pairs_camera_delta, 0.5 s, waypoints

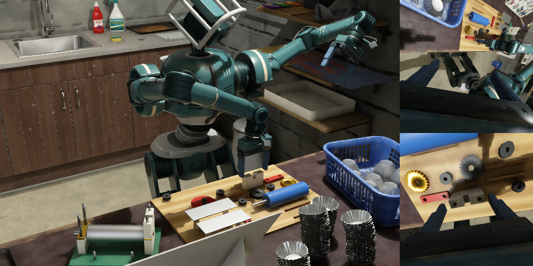R 181 125 1602, 0 91 41, -85 22 -48, 89. L 478 -217 1688, -51 86 1, -72 -42 -55, 110. Base. Camera 851, 0 -91 -42

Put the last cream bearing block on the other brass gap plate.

R: position x=+0 y=+12 z=+5 | L: position x=+0 y=+0 z=+0 | base forward=+0 left=+0 turn_left=+0.0
